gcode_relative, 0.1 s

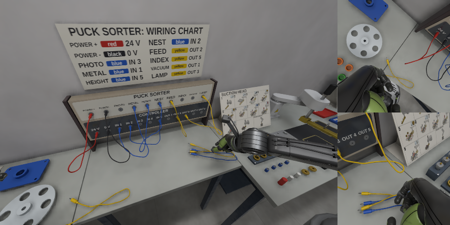R 388 -338 138, 32 46 -83, 52 -82 -25, 15, tips 17 25 106, 17 68 107, 6 44 74, -10 40 66, -21 39 60. L 347 299 327, -4 -87 -49, -37 -44 82, 14, tips 17 -26 106, 17 -68 108, 7 -44 74, -10 -40 66, -21 -39 59. Base. Head -17 36. Camera 103 -25 608, 77 -24 -59, -29 -96 0

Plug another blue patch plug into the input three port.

T1 G91 G1 X12.0 Y7.0 Z-20.0 A-2.5 B-2.6 C6.4 S12.8
T2 G91 G1 X0.5 Y-0.1 Z-0.1
